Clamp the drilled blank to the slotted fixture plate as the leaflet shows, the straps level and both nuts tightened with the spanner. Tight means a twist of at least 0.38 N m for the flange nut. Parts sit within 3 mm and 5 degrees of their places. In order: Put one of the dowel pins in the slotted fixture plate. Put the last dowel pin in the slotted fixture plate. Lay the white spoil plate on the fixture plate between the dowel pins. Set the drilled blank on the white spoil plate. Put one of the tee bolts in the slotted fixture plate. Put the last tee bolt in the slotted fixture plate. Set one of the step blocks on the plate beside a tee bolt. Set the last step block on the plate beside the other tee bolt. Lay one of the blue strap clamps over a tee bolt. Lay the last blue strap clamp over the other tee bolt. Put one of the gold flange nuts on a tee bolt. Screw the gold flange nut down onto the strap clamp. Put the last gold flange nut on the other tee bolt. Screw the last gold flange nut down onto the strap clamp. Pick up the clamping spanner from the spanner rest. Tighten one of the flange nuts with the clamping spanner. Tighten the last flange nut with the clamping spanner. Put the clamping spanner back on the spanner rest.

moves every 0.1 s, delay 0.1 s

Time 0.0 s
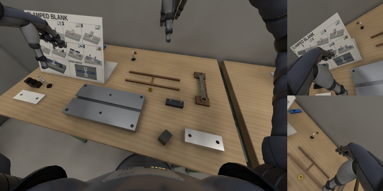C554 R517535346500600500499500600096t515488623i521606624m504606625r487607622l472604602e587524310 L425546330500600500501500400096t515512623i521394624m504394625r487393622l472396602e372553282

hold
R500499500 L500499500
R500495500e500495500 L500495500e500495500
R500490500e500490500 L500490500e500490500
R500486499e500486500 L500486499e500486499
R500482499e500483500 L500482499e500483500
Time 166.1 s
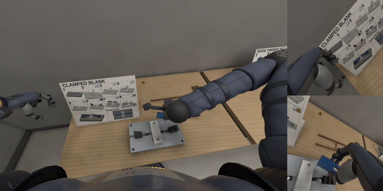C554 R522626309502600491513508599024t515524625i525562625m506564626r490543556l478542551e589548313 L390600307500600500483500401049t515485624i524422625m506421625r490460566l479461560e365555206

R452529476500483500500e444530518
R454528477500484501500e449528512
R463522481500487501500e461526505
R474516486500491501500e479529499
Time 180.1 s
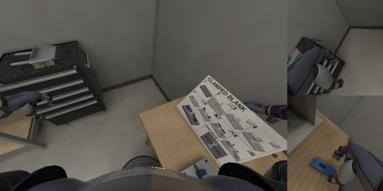C554 R656652327499600502461498592047t515515625i523578626m506578625r490541566l479539560e635558252 L390600307500600500483500401049t515485624i524422625m506421625r490460566l479461560e365555206

R500511500
R500522500499500500500
R500524499
R500519500
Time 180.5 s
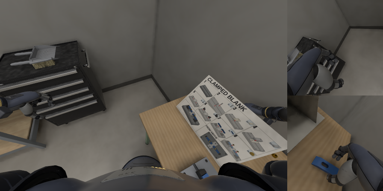C554 R656659327499600501461499592047t515515625i523578626m506578625r490541566l479539560e634563255 L390600307500600500483500401049t515485624i524422625m506421625r490460566l479461560e365555206

R500516500
R500513500
R500507500
hold
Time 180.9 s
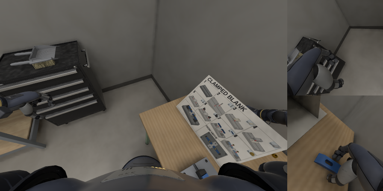C554 R656664327499600501461499592047t515515625i523578626m506578625r490541566l479539560e632568256 L390600307500600500483500401049t515485624i524422625m506421625r490460566l479461560e365555206

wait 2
Rt501500500
Rt500505500i500495500m500495500
hold
Rt500505500i500495500m500495500
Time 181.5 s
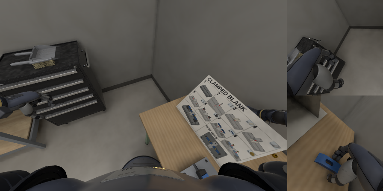C554 R656664327499600501461499592042t515517625i523574626m506574625r490541566l479539560e632568256 L390600307500600500483500401049t515485624i524422625m506421625r490460566l479461560e365555206

Rt500505500i500495500m500495500
Rt500505500i500495500m500495500
Rt500506500i500494500m500495500
Rt500507500i500494500m500495500
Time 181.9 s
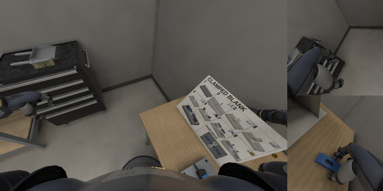C554 R656664327499600501461499592034t515521625i523569626m506570625r490541566l479539560e632568256 L390600307500600500483500401049t515485624i524422625m506421625r490460566l479461560e365555206

Rt500507500i500499500m500501500
Rt500507500m500501500
Rt501507498i500496499m500497499
Rt502516495i499490497m500491497r500500498l500501498
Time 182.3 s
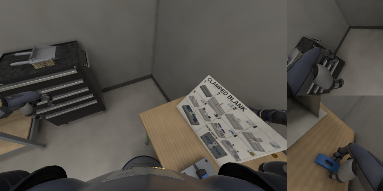C554 R656664327499600501461499592027t515525625i524568626m506568625r490541566l479539560e632568256 L390600307500600500483500401049t515485624i524422625m506421625r490460566l479461560e365555206

Rt502525492i499485496m499487496r500500497l501500497
Rt503527491i498486496m499488496l501501497
Rr500500497l501501497
Rr500500497
Rl500500498
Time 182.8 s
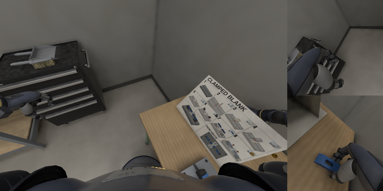C554 R656664327499600501461499592024t515526624i523565625m506566625r490541562l479540556e632568256 L390600307500600500483500401049t515485624i524422625m506421625r490460566l479461560e365555206

Rr500500497l500500498
R500498500
R500492500r500501497l500501498
R501482501e504489490
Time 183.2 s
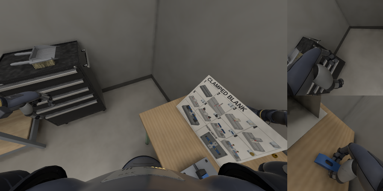C554 R656664327499600501461499592024t515526624i523566626m506566625r490541558l479540553e632567255 L389600307500600500483500401049t515485624i524422625m506421625r490460566l479461560e365555206

R500470500e507484485
R500459499i499486496r500501499l500501499e507476480
R500450500
R500446500
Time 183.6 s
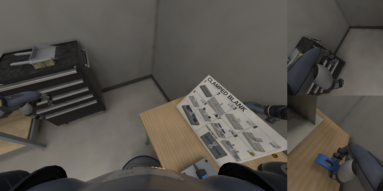C554 R656648327500600501461499592024t515526624i524566626m506566625r490542557l478542552e635558248 L389600307500600500483500401049t515485624i524422625m506421625r490460566l479461560e365555206

R500446500r499501499l500500499
R500447500
R499447500
R499446500
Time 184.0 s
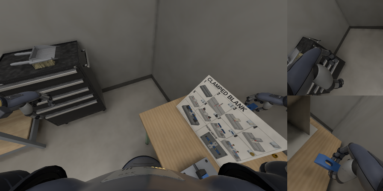C554 R656625327500600501461499592024t515526624i524566626m506566625r489543556l478542551e636548240 L389600307500600500483500401049t515485624i524422625m506421625r490460566l479461560e365555206

R500446500
R499446500
R497447499
R490449497
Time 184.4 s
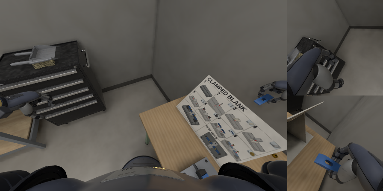C554 R656605327500600501461499592024t515526624i524566626m506566625r489543556l478542551e636543236 L390600307500600500483500401049t515485624i524422625m506421625r490460566l479461560e365555206

R482452493e498490483
R471459489e496487477
R462468486
R461477485
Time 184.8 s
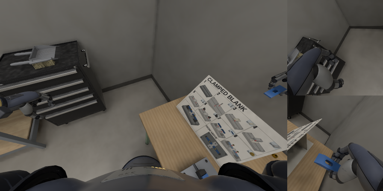C554 R644585323500600501461499592024t515526624i524566626m506566625r489543556l478542551e634536226 L389600307500600500483500401049t515485624i524422625m506421625r490460566l479461560e365555206

R468483488
R480490493
R492496498
R499499500
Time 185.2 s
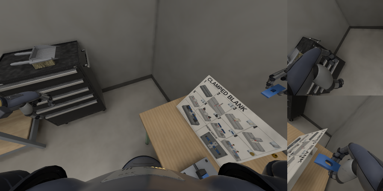C554 R635580320500600501461499592024t515526624i524566626m506566625r489543556l478542551e633532220 L390600307500600500483500401049t515485624i524422625m506421625r490460566l479461560e365555206

hold
hold
B496500500
B484500500
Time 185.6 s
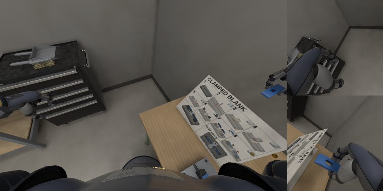C554 R635580319499600501461499592024t515526624i524566626m506566625r489543556l478542551e633532220 L390600307500600500483500401049t515485624i524422625m506421625r490460566l479461560e365555205

B468500500
B455500500
B449500500
B451500500
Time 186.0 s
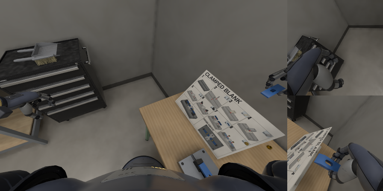C554 R635580320499600501461499592024t515526624i524566626m506566625r489543556l478542551e633532221 L389600307500600500483500401049t515485624i524422625m506421625r490460566l479461560e365555206

B459500501
B473500501
B490500499
B500500495
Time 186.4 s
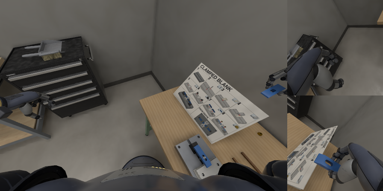C553 R635580320499600502461498592024t515526624i524566626m506566625r489543556l478542551e633532222 L390600307500600501483501401049t515485624i524422625m506421625r490460566l479461560e365555207

B501500488
B500500479
R501498495t503526492i497485495m500488495 B500500470
L501498496 B500500463
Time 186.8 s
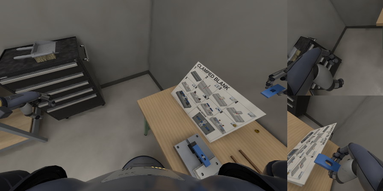C554 R635580319499600501461499592024t515526624i524566626m506566625r489543556l478542551e633532220 L390600307500600500483500401049t515485624i524422625m506421625r490460566l479461560e365555206

R501498498 B500500457
R500499501 L500501503 B500500450
B500500444
B500500438
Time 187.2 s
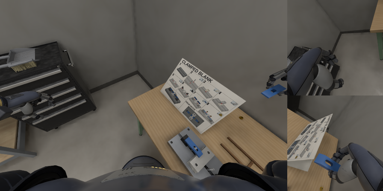C554 R635580319499600501461499592024t515526625i523565626m507566625r489543556l478542551e633532220 L390600307500600500483500401049t515485624i524422625m506421625r490460566l479461560e365555206

B500500433
B500500428
R500499499 B500500425
R500499500 L500500501 B500500422
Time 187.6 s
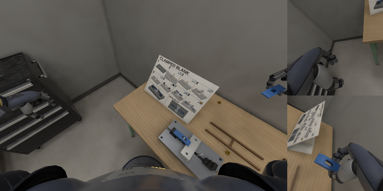C554 R635580319499600501461499592024t515526625i523565626m507566625r489543556l478542551e632532224 L390600307500600500483500401049t515485624i524422625m506421625r490460566l479461560e365555203

B500500419
B500500417
R500499498 B500500416
B500500416
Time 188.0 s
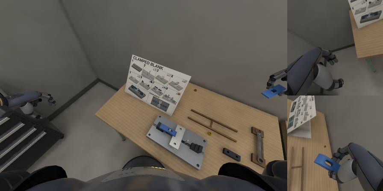C554 R635580319499600501461499592024t515526625i523565626m507566625r489543556l478542551e632532224 L390600307500600500483500401049t515485624i524422625m506421625r490460566l479461560e365555202

L500500499 B500500416
B500500417
B500500419
B500500422
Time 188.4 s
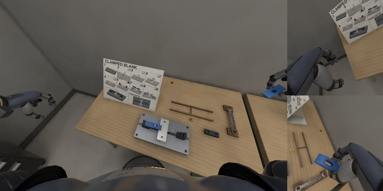C554 R635580319499600501461499592024t515526625i523565626m507566625r489543556l478542551e632532220 L390600307500600500483500401049t515485624i524422625m506421625r490460566l479461560e365555206

B500500426
B500500430
R499498500 B500500435
B500500441
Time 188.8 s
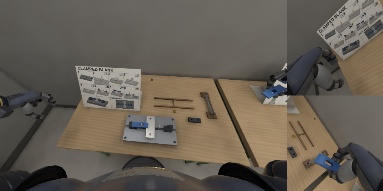C554 R635580319499600501461499592024t515526625i523565626m507566625r489543556l478542551e632532220 L390600307500600500483500401049t515485624i524422625m506421625r490460566l479461560e365555206

B500500447
R499499501 L499500499 B500500453
B500500459
R499499500 L499500499 B500500467
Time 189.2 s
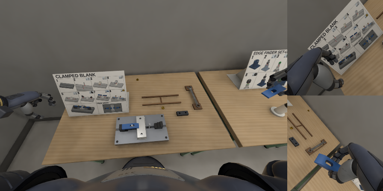C554 R635580319499600501461499592024t515526625i523565626m507566625r489543556l478542551e632532220 L390600307500600500483500401049t515485624i524422625m506421625r490460566l479461560e365555206

B500500475
B500500483
R498498501 L498500499 B500500490
hold
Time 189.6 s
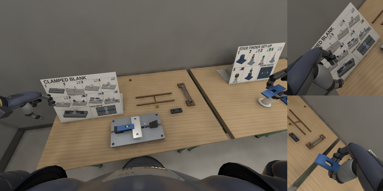C554 R635580319499600501461499592024t515526625i523565626m507566625r489543556l478542551e632532220 L390600307500600500483500401049t515485624i524422625m506421625r490460566l479461560e365555206

hold
hold
R483506503500501500500
R465514507500502500500
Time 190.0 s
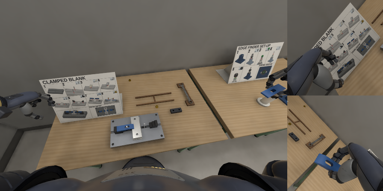C554 R634580320499600501462499592024t515526625i523565626m507566625r489543556l478542551e633532220 L389600307500600500483500401049t515485624i524422625m506421625r490460566l479461560e365555206

R452520509500502500500
R446521511500503500500
R443523512500503500500
R443523511500503500500
